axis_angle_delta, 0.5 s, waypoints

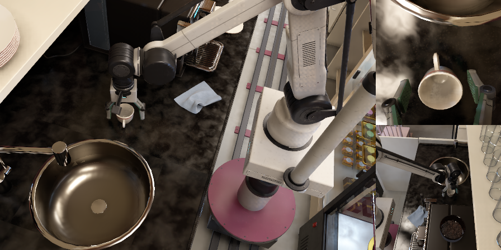R 596 205 945, 0 0 -100, 95 33 0, 94. Base. Camera 307 820 1842, 7 -59 -81, -96 -27 11

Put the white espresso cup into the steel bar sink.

position: 0.0 0.0 0.0; gripper: 4.2
base: 0.0 0.0 0.0
